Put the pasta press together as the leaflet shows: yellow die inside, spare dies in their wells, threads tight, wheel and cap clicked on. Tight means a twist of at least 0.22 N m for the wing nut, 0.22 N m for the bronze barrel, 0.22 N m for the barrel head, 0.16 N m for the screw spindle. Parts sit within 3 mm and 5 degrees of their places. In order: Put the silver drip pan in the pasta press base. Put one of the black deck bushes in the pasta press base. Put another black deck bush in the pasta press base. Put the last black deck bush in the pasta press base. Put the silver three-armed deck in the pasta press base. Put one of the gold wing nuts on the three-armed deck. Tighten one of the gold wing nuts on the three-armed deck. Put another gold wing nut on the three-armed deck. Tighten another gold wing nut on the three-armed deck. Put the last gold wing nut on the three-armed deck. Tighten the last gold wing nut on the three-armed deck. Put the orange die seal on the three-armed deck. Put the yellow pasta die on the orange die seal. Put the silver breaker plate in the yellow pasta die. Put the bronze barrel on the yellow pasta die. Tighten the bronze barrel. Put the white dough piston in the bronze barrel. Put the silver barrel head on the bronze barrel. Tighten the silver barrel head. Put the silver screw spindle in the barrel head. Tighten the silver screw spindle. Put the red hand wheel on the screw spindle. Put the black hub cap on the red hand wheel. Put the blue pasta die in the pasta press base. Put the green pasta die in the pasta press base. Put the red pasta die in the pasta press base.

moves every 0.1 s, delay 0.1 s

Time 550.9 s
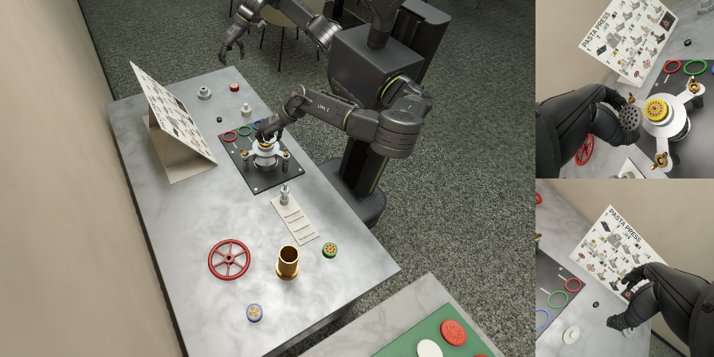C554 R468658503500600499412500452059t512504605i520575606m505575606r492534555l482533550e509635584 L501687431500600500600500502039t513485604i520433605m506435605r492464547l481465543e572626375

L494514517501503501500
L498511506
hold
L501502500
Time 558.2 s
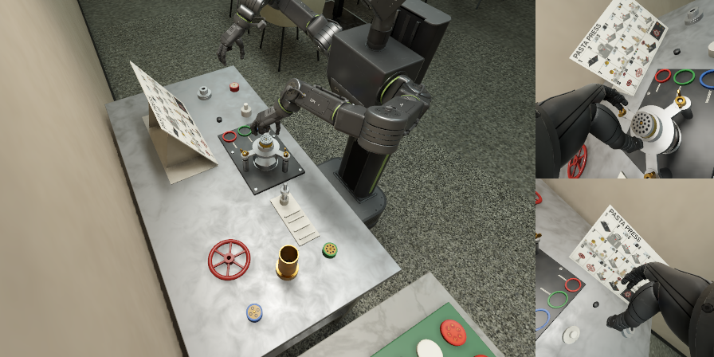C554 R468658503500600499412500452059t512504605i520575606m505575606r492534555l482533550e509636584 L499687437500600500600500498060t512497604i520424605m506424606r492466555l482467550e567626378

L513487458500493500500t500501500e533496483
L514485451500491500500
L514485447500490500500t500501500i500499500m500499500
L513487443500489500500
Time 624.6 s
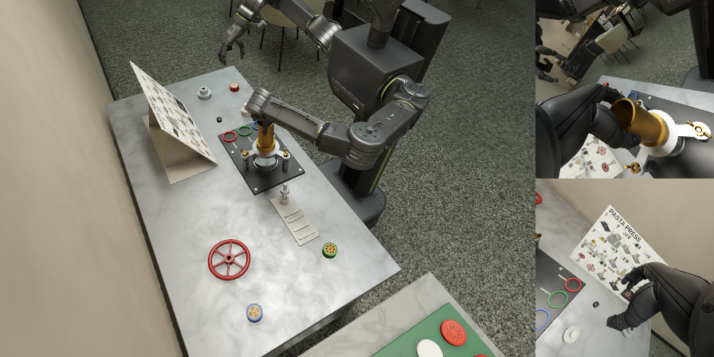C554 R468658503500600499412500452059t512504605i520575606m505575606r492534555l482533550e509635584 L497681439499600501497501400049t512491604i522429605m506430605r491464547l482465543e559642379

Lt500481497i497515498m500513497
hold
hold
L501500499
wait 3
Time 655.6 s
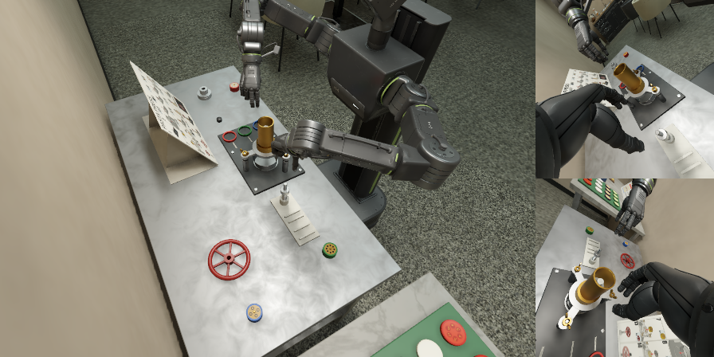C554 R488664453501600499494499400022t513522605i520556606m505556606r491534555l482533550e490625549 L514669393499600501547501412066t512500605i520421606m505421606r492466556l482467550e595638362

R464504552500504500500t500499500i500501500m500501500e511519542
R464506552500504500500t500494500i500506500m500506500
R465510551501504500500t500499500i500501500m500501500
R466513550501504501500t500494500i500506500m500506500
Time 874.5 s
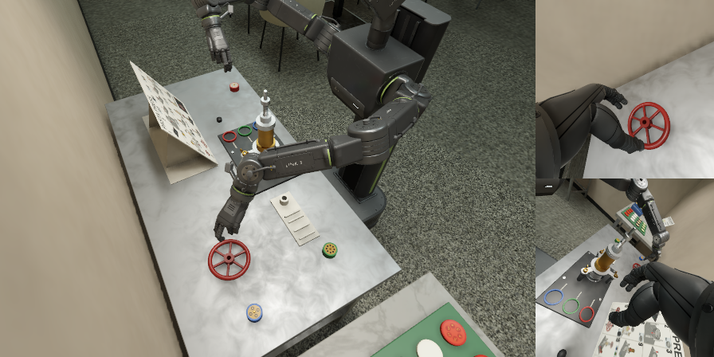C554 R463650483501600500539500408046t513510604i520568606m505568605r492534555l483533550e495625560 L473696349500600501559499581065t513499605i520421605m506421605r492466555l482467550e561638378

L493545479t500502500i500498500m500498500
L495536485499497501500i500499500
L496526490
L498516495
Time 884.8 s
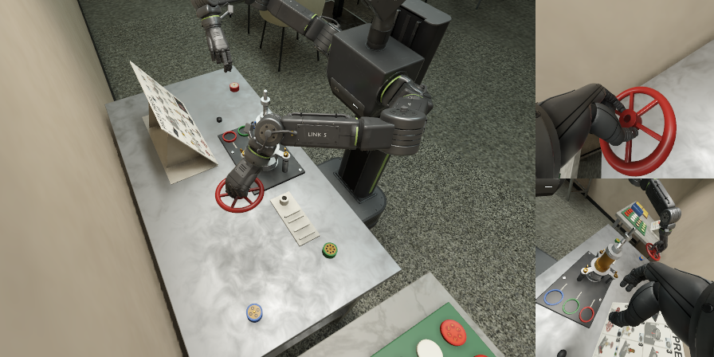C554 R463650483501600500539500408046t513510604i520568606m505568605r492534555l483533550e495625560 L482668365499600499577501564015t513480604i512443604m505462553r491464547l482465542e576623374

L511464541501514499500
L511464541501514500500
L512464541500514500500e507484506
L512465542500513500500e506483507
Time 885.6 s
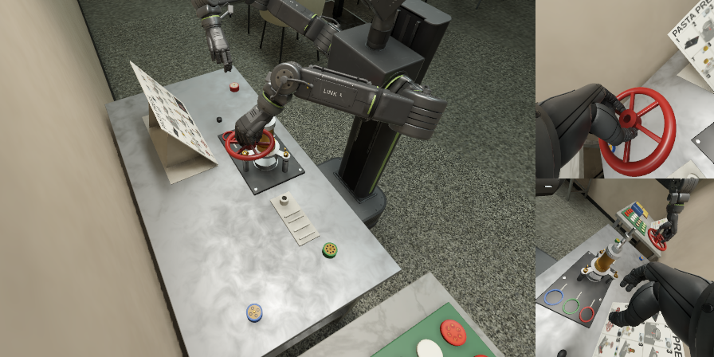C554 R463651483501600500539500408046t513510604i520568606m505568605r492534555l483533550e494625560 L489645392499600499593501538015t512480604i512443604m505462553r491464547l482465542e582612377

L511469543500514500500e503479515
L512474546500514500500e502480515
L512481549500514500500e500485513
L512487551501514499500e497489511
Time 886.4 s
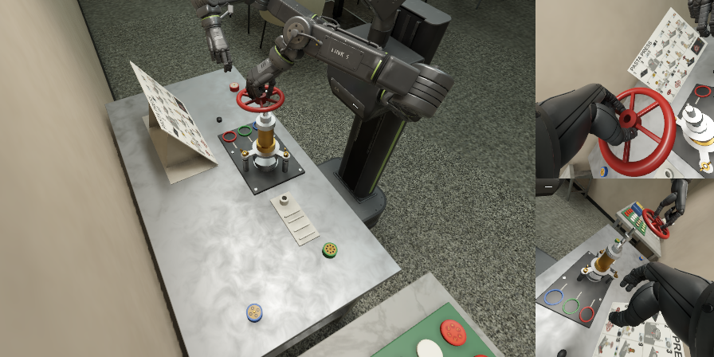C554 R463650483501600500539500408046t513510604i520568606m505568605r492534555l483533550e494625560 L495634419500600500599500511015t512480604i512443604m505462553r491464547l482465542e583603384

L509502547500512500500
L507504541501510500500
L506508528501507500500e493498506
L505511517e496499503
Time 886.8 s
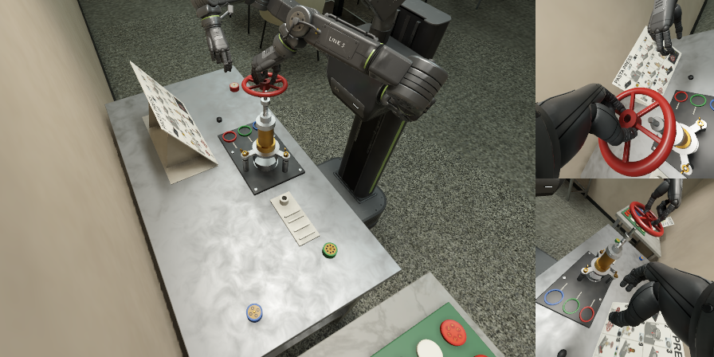C554 R463650483501600500539500408046t513510604i520568606m505568605r492534555l483533550e494625560 L497635435499600499600501497015t512480604i512443604m505462553r491464547l482465542e580602387

hold
L503505502
L502501500
hold
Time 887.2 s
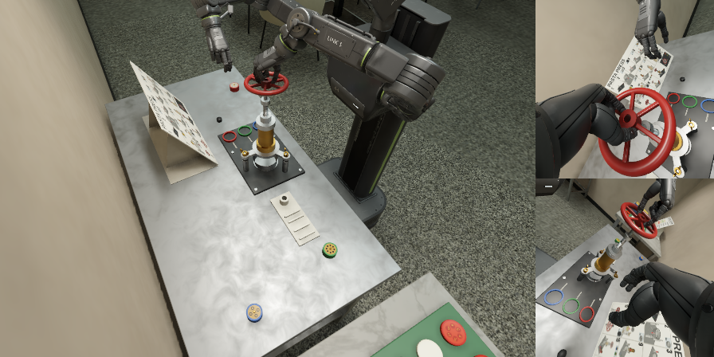C554 R463650483501600500539500408046t513510604i520568606m505568605r492534555l483533550e494625560 L498638439500600500600500494015t512480604i512443604m505462553r491464547l482465542e579601388

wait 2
L502499500500501500500t505469488
L501499500
L500501499
L499503499
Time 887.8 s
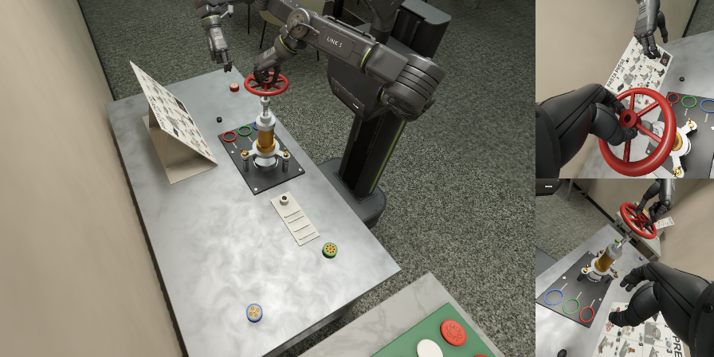C554 R463650483501600500539500408046t513510604i520568606m505568605r492534555l483533550e494625560 L498638439500600500600500493015t512480604i512443604m505462553r491464547l482465542e579602388

L499505499
L500506499
L500505499
L501504500
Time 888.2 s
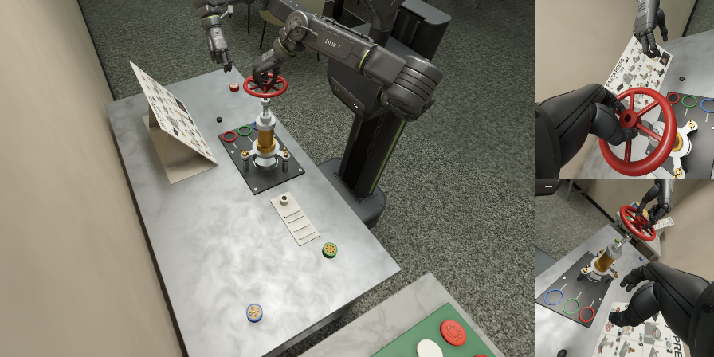C554 R463651483501600500539500408046t513510604i520568606m505568605r492534555l483533550e494625560 L497640439500600500600500493015t513480604i512443604m505462553r491464547l482465542e578602388

hold
hold
hold
hold
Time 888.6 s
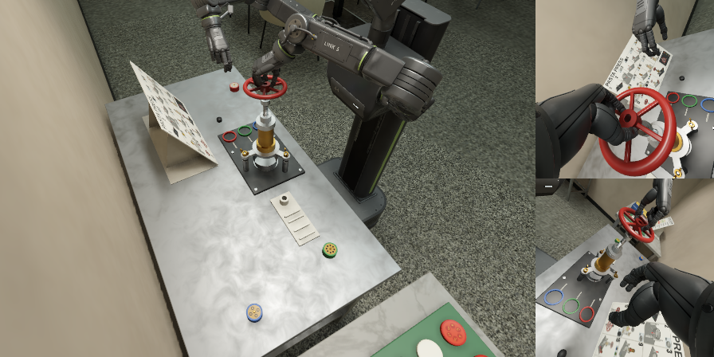C554 R463650483501600500539500408046t513510604i520568606m505568605r492534555l483533550e494625560 L497641439500600500600500493015t513480604i512443604m505462553r491464547l482465542e578603388

hold
hold
L501499499
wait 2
L501499498502499500500
L502499497506500500500
L502499495509500500500
L502499495510500500500
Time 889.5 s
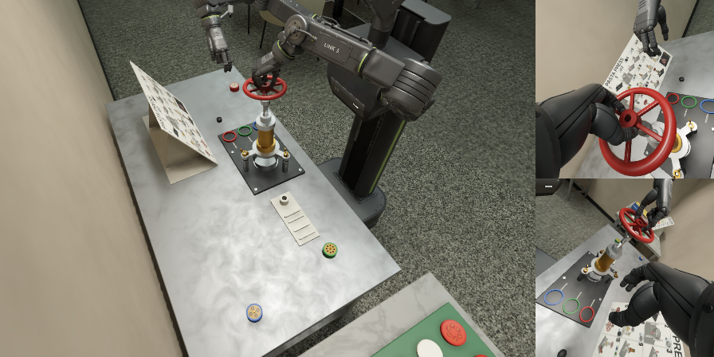C554 R463651483501600500539500408046t513510604i520568606m505568605r492534555l483533550e494625560 L497641439500600503600500494015t513480604i512443604m505462553r491464547l482465542e578603387

L502500496508500500500
hold
L502501499
L502501500501500500500t502470488
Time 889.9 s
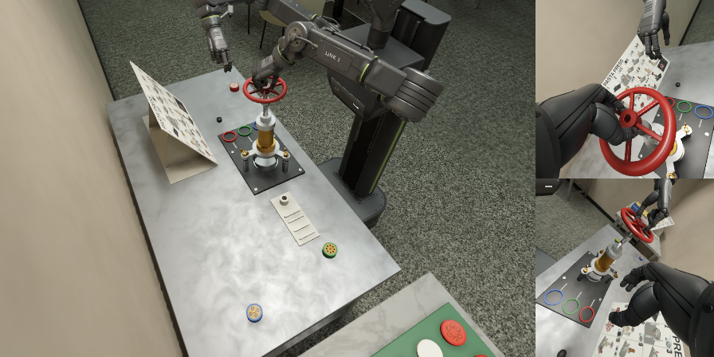C554 R463650483501600500539500408046t513510604i520568606m505568605r492534555l483533550e494625560 L497641438500599511600501494015t513480604i512443604m505462553r491464547l482465542e579606384

L502502500
L502503501
L502503500
L501503500
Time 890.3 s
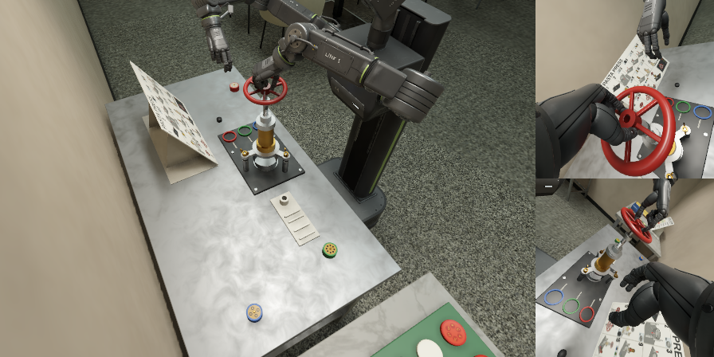C554 R463650483501600500539500408046t513510604i520568606m505568605r492534555l483533550e494625560 L497642438500599512600500494015t512480604i512443604m505462553r491464547l482465542e579607383

L501502499
L502502499
L502503500
L502504499
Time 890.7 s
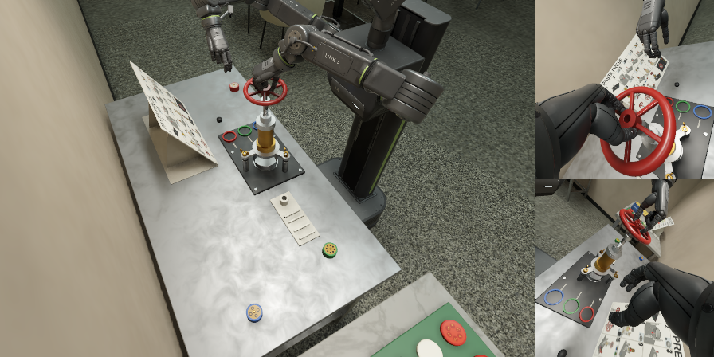C554 R463650483501600500539500408046t513510604i520568606m505568605r492534555l483533550e494625560 L497643438500599512600500494015t512480604i512443604m505462553r491464547l482465542e579607383

L501504499
L501504499
L501503499
hold
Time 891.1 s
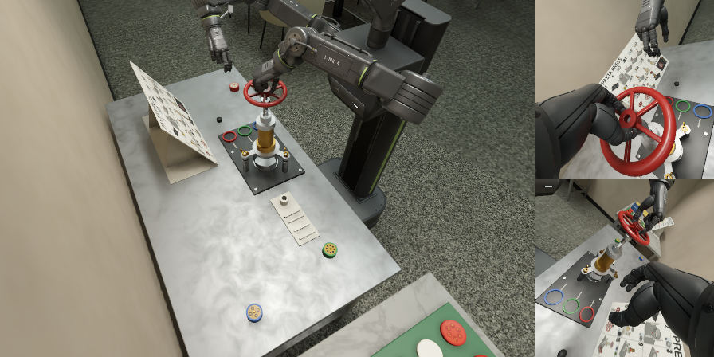C554 R463650483501600500539500408046t513510604i520568606m505568605r492534555l483533550e494625560 L497645438500599512600500494015t512480604i512443604m505462553r491464547l482465542e579607383

L502501498
hold
hold
hold
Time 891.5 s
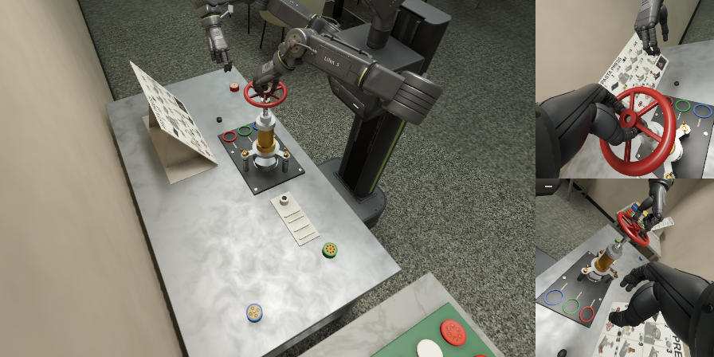C554 R463651483501600500539500408046t513510604i520568606m505568605r492534555l483533550e494625560 L498645438500599512600500493015t512480604i512443604m505462553r491464547l482465542e579608382

hold
L501500499498500500500
L501502500497500500500
L501503500495500500500
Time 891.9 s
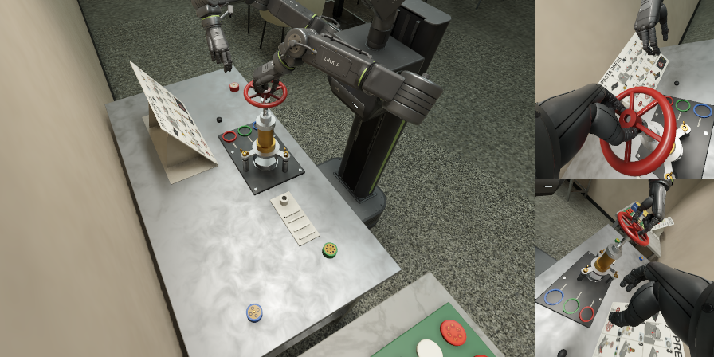C554 R463650483501600500539500408046t513510604i520568606m505568605r492534555l483533550e494625560 L498645438500599510600500493015t513480604i512443604m505462553r491464547l482465542e578607383

L501504500495499501500e499494506
L502503500495499501500e499493507
L502503500495500501500
L502504500495500500500
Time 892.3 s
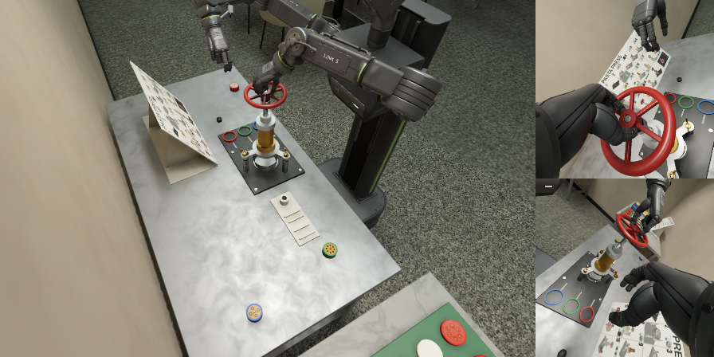C554 R463650483501600500539500408046t513510604i520568606m505568605r492534555l483533550e494625560 L498647438500600506600501494015t512480604i512443604m505462553r491464547l482465542e578606384

L502504501495500500500
L502504501496500500500
L502503500
L502502499
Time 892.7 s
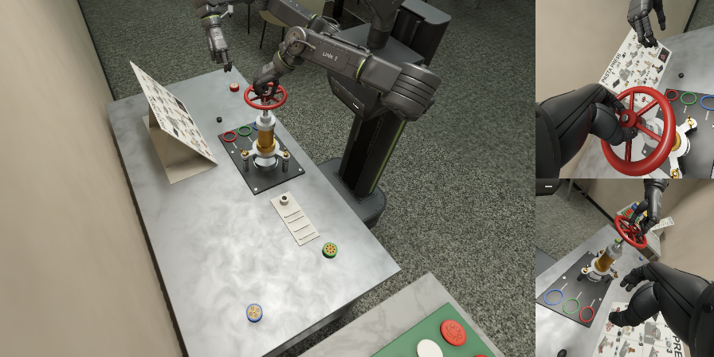C554 R463651483501600500539500408046t513510604i520568606m505568605r492534555l483533550e494625560 L498648438500600501600500494015t512480604i512443604m505462553r491464547l482465542e578605386

L502502499
L501502499
L501503499
L501504499
hold
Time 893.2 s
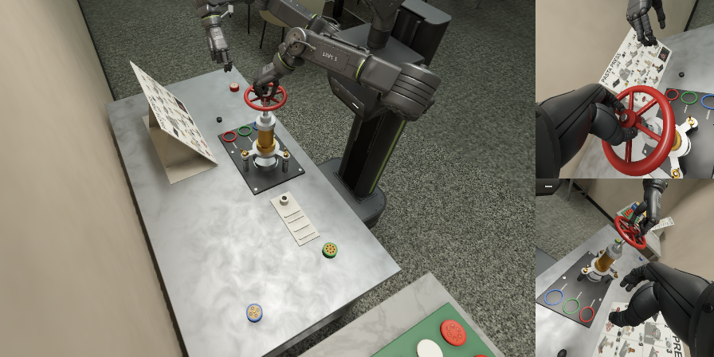C554 R463650483501600500539500408046t513510604i520568606m505568605r492534555l483533550e494625560 L498649438499600500600501494015t512480604i512443604m505462553r491464547l482465542e577605386

L501505499
L502506499
L502506499
L502507499
L501508499
L501509499
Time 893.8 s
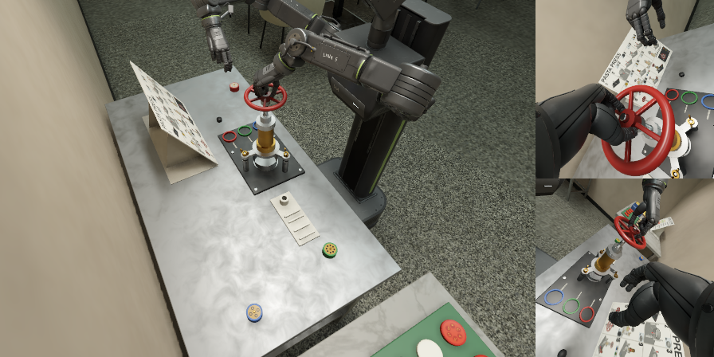C554 R463650483501600500539500408046t513510604i520568606m505568605r492534555l483533550e494625560 L498649438499600500600501494015t512480604i512443604m505462553r491464547l482465542e577605386

L501509499
L501510499
Lt504470488
L500499499500500500500
L501499499
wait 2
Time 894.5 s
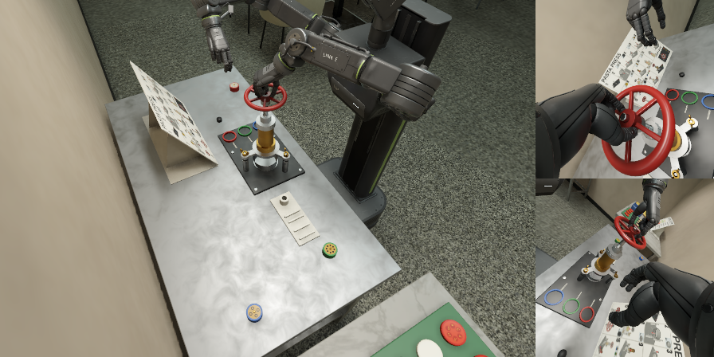C554 R463651483501600500539500408046t513510604i520568606m505568605r492534555l483533550e494625560 L497649438499600500600501494015t513480604i512443604m505462553r491464547l482465542e577605386

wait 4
L502500500
L502499500
L501498500
L501497500
hold
L502496499
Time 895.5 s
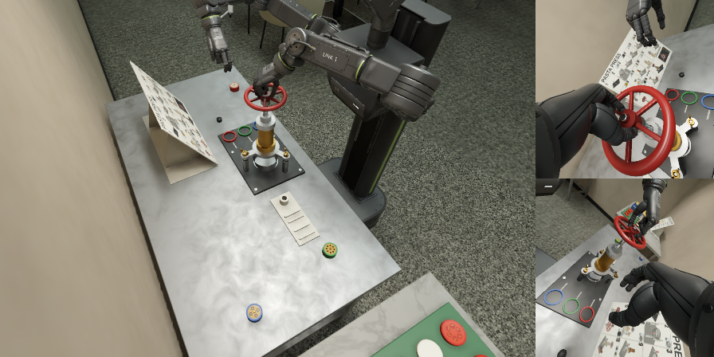C554 R463650483501600500539500408046t513510604i520568606m505568605r492534555l483533550e494625560 L498649438499600500600501494015t513480604i512443604m505462553r491464547l482465542e577605386

L502495499
hold
L502494499
L502499500500500500500
L502499499
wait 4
Lt503474491i505525490
Lt501488497i502511497
Lt500501500i500499500
Lt500501500i500499500
Lt500502500i500499500
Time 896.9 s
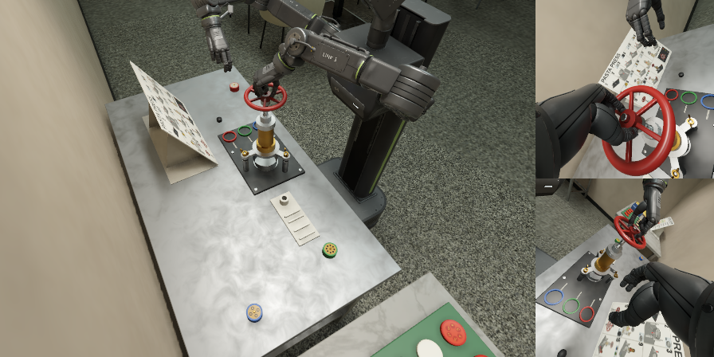C554 R463650483501600500539500408046t513510604i520568606m505568605r492534555l483533550e494625560 L498649438499600500600501494016t513481604i512442605m505462553r491464547l482465542e577605385

Lt500502500i500498500
Lt500504500i500496500
Lt500510500i500489500m500501504r500501504l500501501
Lt499508500i500487500m500500505r500501503l500502504
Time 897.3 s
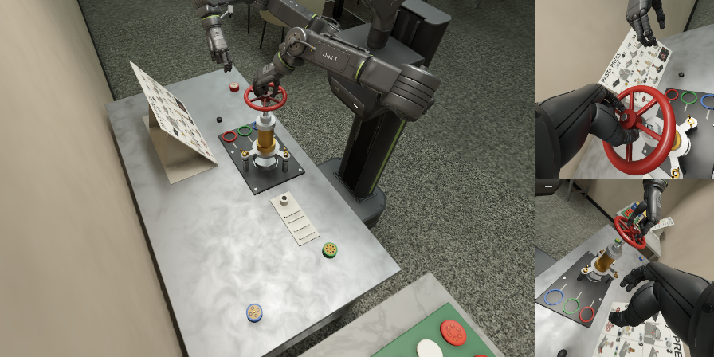C554 R463650483501600500539500408046t513510604i520568606m505568605r492534555l483533550e494625560 L498649438500600500600500494022t513485604i513438605m505462553r491464547l482465542e577605385

Lt499504500i500491500m500500505r500502506
Li500499500m500500505r500500503l501501505
Lt500499500i500503500m500501504r500500503
Lm500501503r500500502l501500503
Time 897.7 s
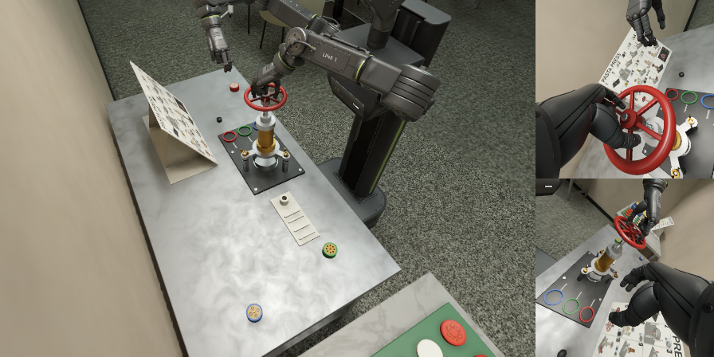C554 R463651483501600500539500408046t513510604i520568606m505568605r492534555l483533550e494625560 L498649438500600500600500494032t512490604i512429605m505463561r491465553l482467548e577605385

Lm500500502r500501502
Lr500500501
Lr500500501l500500501
hold
R501502501500501500500 L501497500t500501500
R498509503500503500500 L502490500
R495519507500505500500 L502481499i500499500
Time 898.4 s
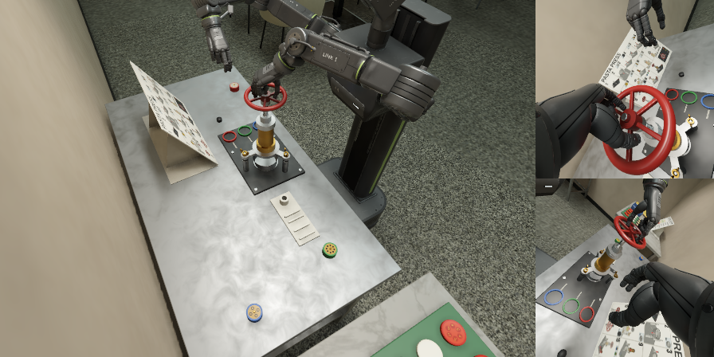C554 R463651483501600500539500408046t513510604i520568606m505568605r492534555l483533550e495626561 L498648438500600500600500494031t512490604i512431605m505463562r491466555l482467550e577605385

R491529510500508500500 L504472496499502501500
R489536512500510500500 L507470491499506500500t500501500
R486542513500512500500 L512475483500512500500
R486546514500512500500t500501500i500499500m500499500e503517515 L515485476500517500500t500502500i500499500
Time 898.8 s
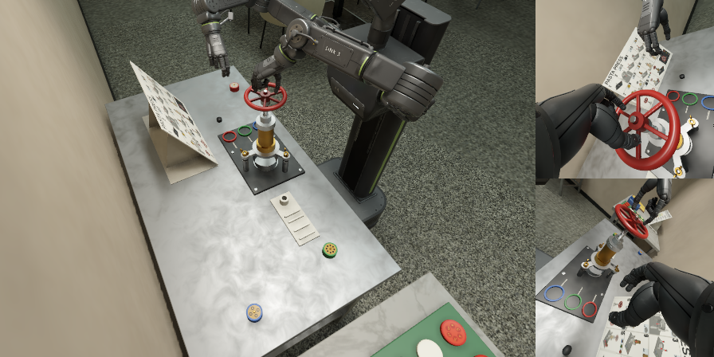C554 R460658486501600500532500405046t513510604i520568606m505568605r492534555l483533550e495629564 L498642437499600500600501492032t512491604i512430605m505463562r491466555l482467550e579604385

R486549516500513501500 L517492470500520500500
R487550517500513501500 L518497469500521500500i500498500e519522475
R487549518500514501500 L518498469500521500500
R486549519500514500500 L518499471500521500500t500501500
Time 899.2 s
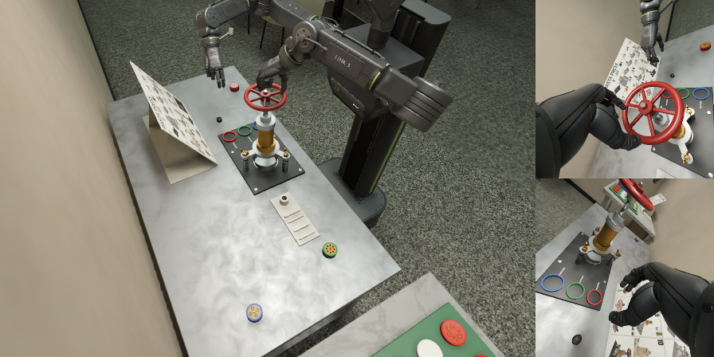C554 R455674490501600500519500402044t513511604i520567606m505568605r492534555l483533550e496635569 L503638429499600500596501473034t512492604i512429605m505463562r491466555l482467550e584610378

R486548519500513500500 L518499471500521500500
R486549518500513500500 L519499470500521500500t500502500i500499500
R486550516500513500500e502514506 L519499470500521500500
R487551514500512501500e500512503 L519498469500521500500i500499500e512517488
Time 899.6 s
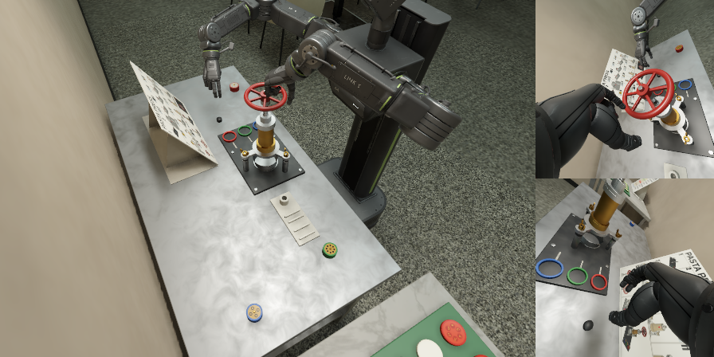C554 R450689496501600499504499400044t513511604i520567606m505568605r492534555l483533550e497642573 L508638420499600500587501451035t512493604i512428605m505463562r491466555l482467550e589617371

R491552511500509501500 L519499469500521499500e512511491
R495551507500507501500 L518499469500521499500t500501500i500498500e512505494
R497547504501505501500e495516496 L518500470500521499500e512503495
R498541502500504501500t500501500i500499500m500499500e495517496 L518499472500521500500t500502500e510501497
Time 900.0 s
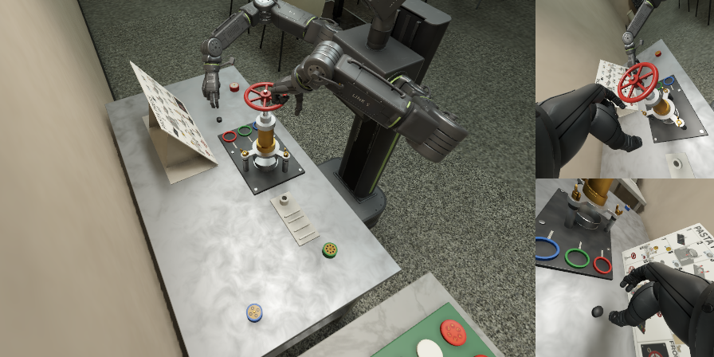C554 R447706500501600499493499400044t513511604i520567606m505568605r492534555l483533550e497645574 L513638410499600500574501433037t512495604i512427605m505463562r491466555l482467550e593621368

R499532501500503500500 L516499474500519500500e509498499
R500522501 L514499478500516500500i500499500e508493502
R500512500 L511499483499513500500e508487505
L508500488499509500500e507486506
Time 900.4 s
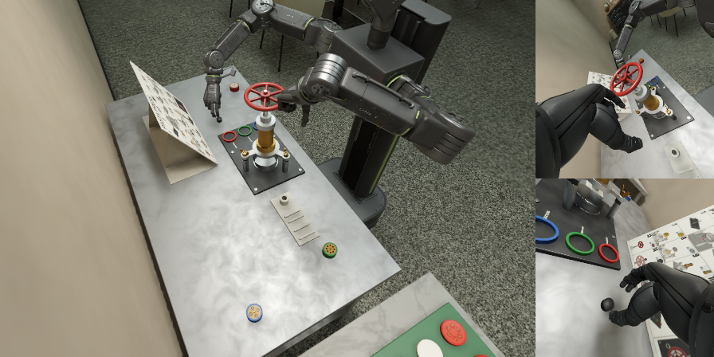C554 R446717500501600500489500401043t513512604i520567606m505567605r492534555l483533550e496650573 L518637402499600501558501418040t512496604i512425605m505463562r491466555l482467550e597621367

R501501500 L506500493e504489505
hold
hold
L501499500
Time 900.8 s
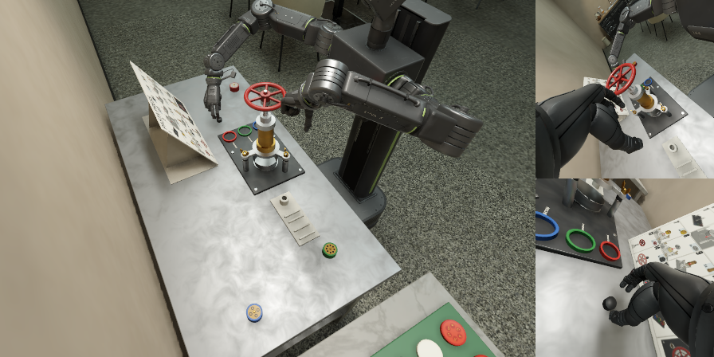C554 R446719500501600499489500401043t513512604i520567606m505567605r492534555l483533550e496650573 L520638398499600500551500414040t512497604i512425605m505463562r491466555l482467550e599618368

L501499500
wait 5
R501501499t500501500
R501504498t500501500
R501508498500500501500t500505500i500497500m500497500l500500499
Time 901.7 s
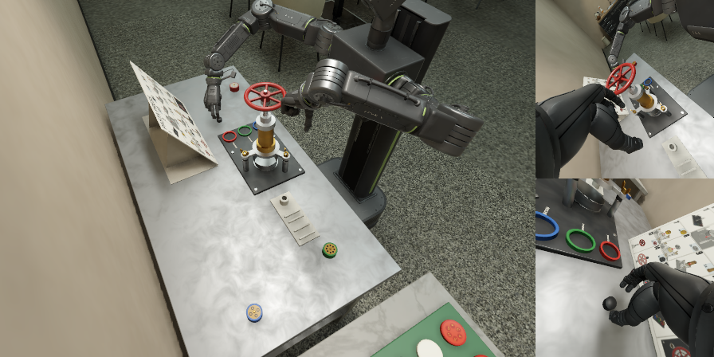C554 R446719500501600499489500401042t513512604i520567606m505567605r492534555l483533550e496650573 L520637398499600500551500414040t512497604i512425605m505463562r491466555l482467550e599618369

R501510498t500501500i500498500m500498500l499500500
R501513499t500505499i500497499m500497499
R501513500t499500500i500499500m500499500
R501513500t500499500l501500500
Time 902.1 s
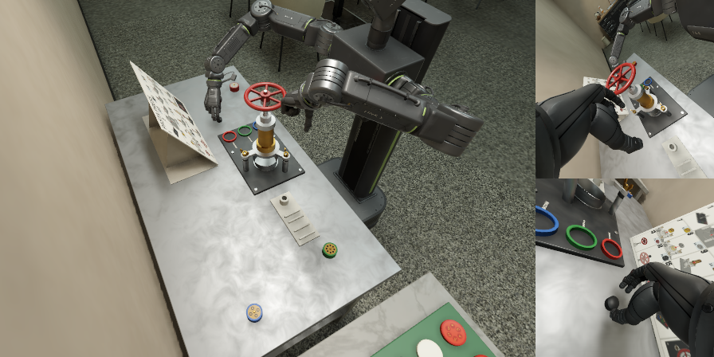C554 R446722500500600500489500401037t513515604i520564605m505564605r492534555l482533550e495651572 L520637398499600500551500414040t512497604i512425605m505463562r491466555l482467550e599618369

R501512500t500499500l501500500
R501510500
R501507499
hold
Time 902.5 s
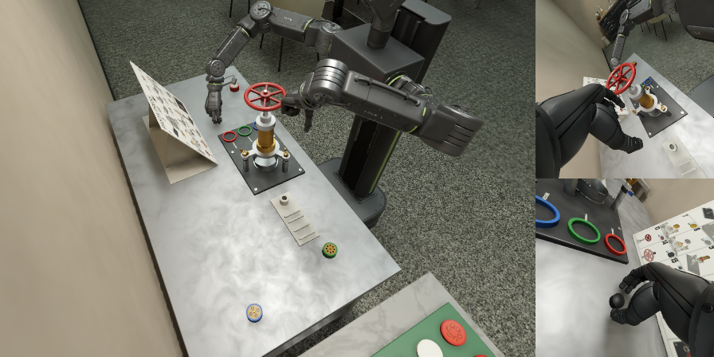C554 R446727500500600500489500401036t513515604i520564606m505564605r492534555l482533550e494653571 L520637398499600500551500414040t512497604i512425605m505463562r491466555l482467550e599618369

R501501500
R501500500
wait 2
Rt500504501i500494500m500495500
hold
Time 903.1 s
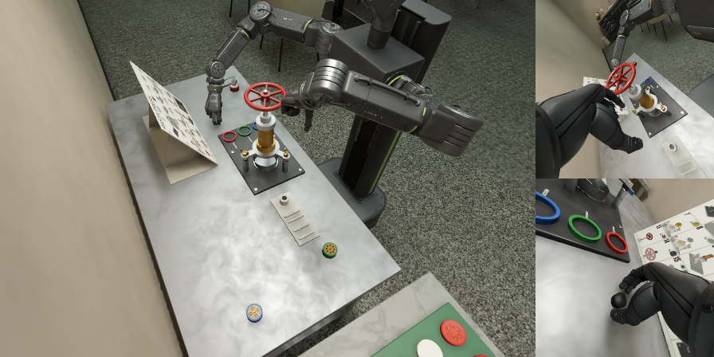C554 R446728500500600499489499401036t513515604i520564606m505564605r492534555l482533550e494654570 L520637398499600500551500414040t512497604i512425605m505463562r491466555l482467550e599618369

Ri500494500m500495500
Rt500505500i500494500m500495500
Rt500506500i500494500m500495500
Ri500493500m500495500
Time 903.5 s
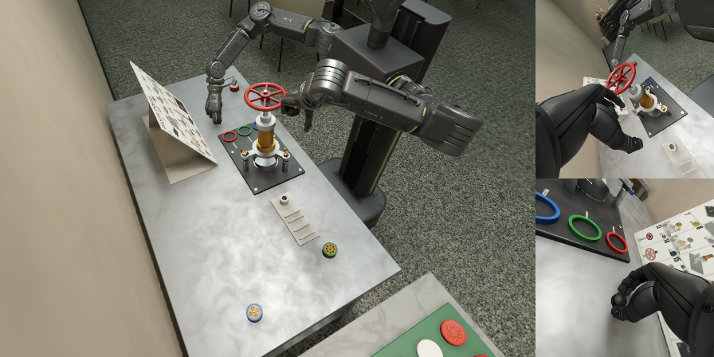C554 R446728500500600499489500401026t513519605i520557606m505558605r492534555l482533550e494654570 L520637398499600500551500414040t512497604i512425605m505463562r491466555l482467550e599618369

Rm500495500
Rt500500499i500499499m500495500
Rm500497500
Rt501512497i499493498m500497498r500500499
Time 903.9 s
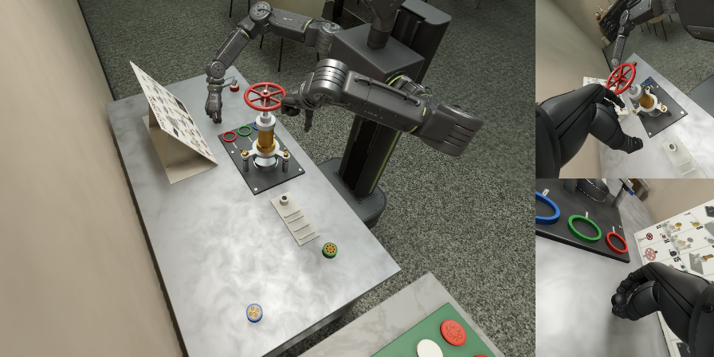C554 R446727500500600499489499401020t512521605i520553606m505552606r492534555l482533550e494654570 L520637398499600500551500414040t512497604i512425605m505463562r491466555l482467550e599618369

Rt502520495i498489498m500495497r500500498l500500498
Rr500500497
Ri498489497m500494497
Rt502516495m500493497r500500498l501500498
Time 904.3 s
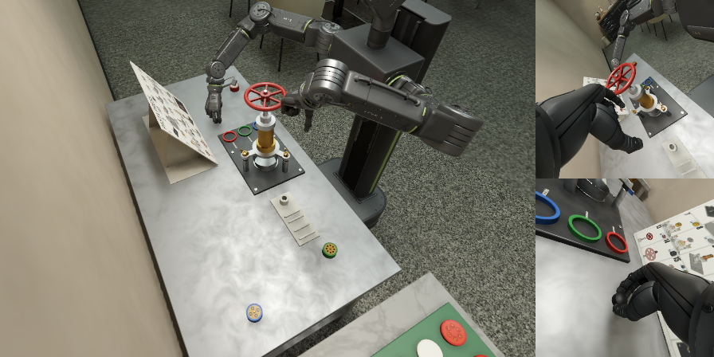C554 R446728500500600499489500401017t512524604i520552606m505553605r492534554l482533549e494654570 L520637398499600500551500414040t512497604i512425605m505463562r491466555l482467550e599618369

Rr500500498
Ri498489496r500500498l501500498
hold
Rr500500498l500500498
